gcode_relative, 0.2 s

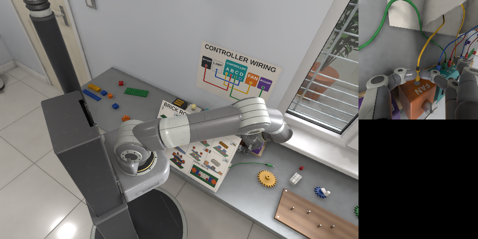R 596 -21 43, -27 55 -79, -34 71 62, 3, tips 0 -15 158, 30 95 176, 0 11 161, -30 94 176. Base. Camera -70 -451 992, 39 56 -73, 85 -52 5

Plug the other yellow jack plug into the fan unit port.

G91 G1 X4.2 Y2.4 Z0.0 A0.0 B0.0 C0.0 S0.0
